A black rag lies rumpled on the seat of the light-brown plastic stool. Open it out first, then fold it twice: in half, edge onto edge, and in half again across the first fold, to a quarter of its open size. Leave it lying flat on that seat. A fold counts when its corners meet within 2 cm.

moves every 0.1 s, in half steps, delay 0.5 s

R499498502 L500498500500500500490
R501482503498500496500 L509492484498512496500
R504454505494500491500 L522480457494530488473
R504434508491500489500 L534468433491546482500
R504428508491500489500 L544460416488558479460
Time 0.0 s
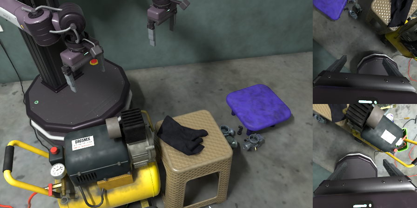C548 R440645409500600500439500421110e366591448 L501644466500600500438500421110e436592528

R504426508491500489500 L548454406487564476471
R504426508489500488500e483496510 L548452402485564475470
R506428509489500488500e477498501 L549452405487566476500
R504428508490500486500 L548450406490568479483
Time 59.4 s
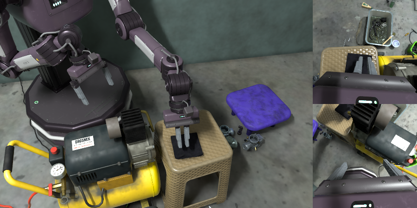C548 R444666414527594479438500421110e357656448 L516691376508587452401500483013e468639480

L504476515500500500516
L508456530500500500536
L512448540
L514446544500500500540
L514450551503498499534e492510512
L513454558504494501533e494510513
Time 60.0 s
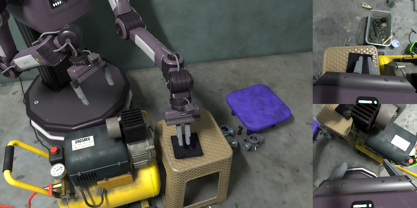C548 R444666414527594479438500421110e357656448 L517689376508587452401500484013e468640481

L515458573507490500500e491514516
L515464581508488498500e493512514
L511478554506490499500e507502507
L505492521e523492501
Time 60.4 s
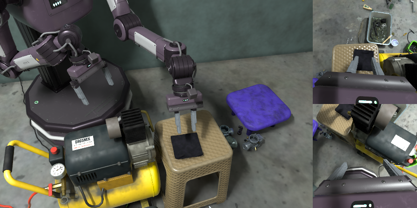C548 R444666414527594479439500421110e357656448 L520678385508587452401500483053e465643484

L501500503e532486500
Le535486502
Le538484505
Le541484507
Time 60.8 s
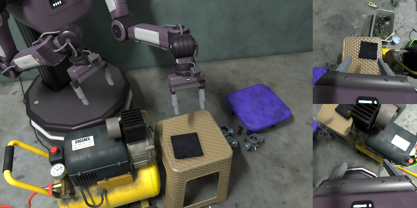C548 R444666414527594479439500421110e357656448 L523669400513589457403502476079e464646487

Le544482511
Le547480516
Le550478520
L499498502e550476522
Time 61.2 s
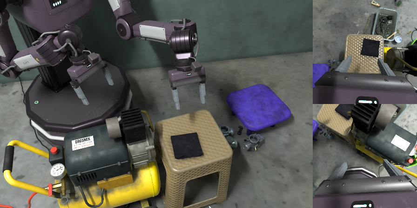C548 R444666414527594479438500421110e357656448 L523669401513589457403502475079e469644488

Le550472522
Le549470524
Le547468523
Le546464522
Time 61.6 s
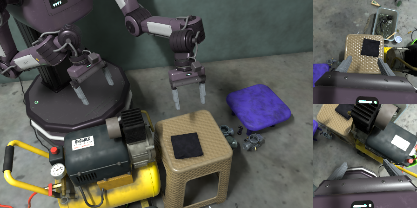C548 R444666414527594479438500421110e357656448 L523669401513590457403502475079e481639492

Le542462520
Le541458518
Le540456516
Le537454513
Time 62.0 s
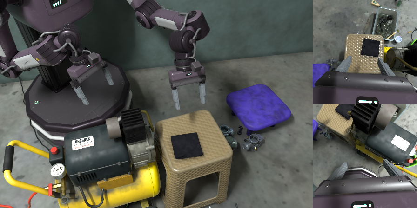C548 R444666414527594479438500421110e357656448 L523669401513590458403502475079e489635496

Le532452510
Le529452508
Le527450507
Le525448503
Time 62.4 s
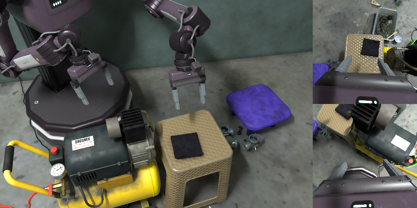C548 R444666414527594479439500421110e356656448 L523669401513590457403502475079e501624502

Le522446500
L499498502500500500513e518446498
L504486529503496499500e518456520
L511472568507490497525e520464545
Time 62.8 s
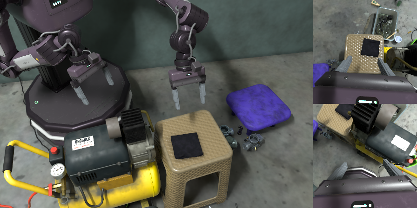C548 R444666414527594479438500421110e356656448 L523669401513590457403502475079e506616504

L516466589508486498500e517472556
L516466589510486500513e512478552
L513472572508488498500
L510478553507490497500
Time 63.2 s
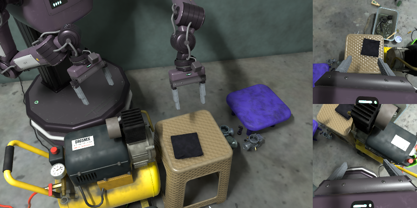C548 R444666414527594479438500421110e357656448 L523669401513590458403502475079e511605505

L506486531e503486517
R500500500 L501492513e502486504
L501498503502500501500
hold
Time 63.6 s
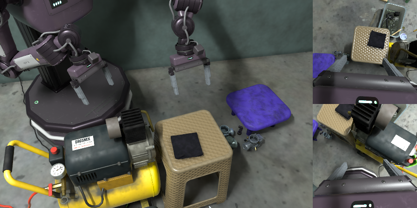C548 R444666414527594479439500421110e357656448 L526662420518592465406505465110e515597519

hold
hold
L497498501
hold
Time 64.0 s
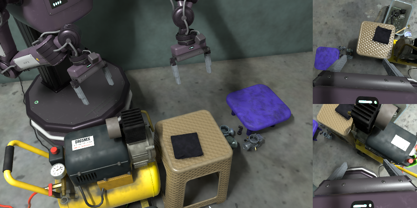C548 R444666414526594479438500421110e357657448 L528660426520593468408507462110e515595521

hold
hold
hold
hold
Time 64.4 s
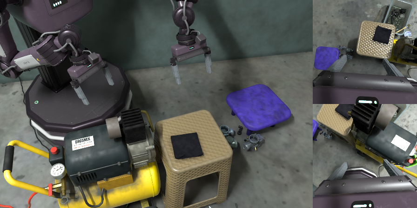C548 R444666414527594479438500421110e357657448 L528660426519593468408506462110e515595521

hold
hold
hold
hold
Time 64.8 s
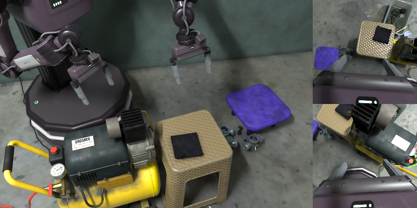C548 R444666414527594479438500421110e357657448 L527660426519593468408506462110e515595521

hold
hold
hold
hold
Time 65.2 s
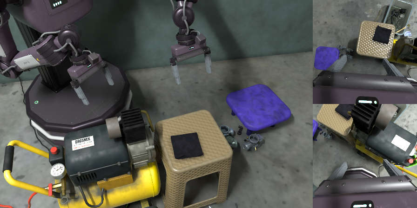C548 R444666414527594479438500421110e357657448 L527660426519593468408506462110e515595521

done
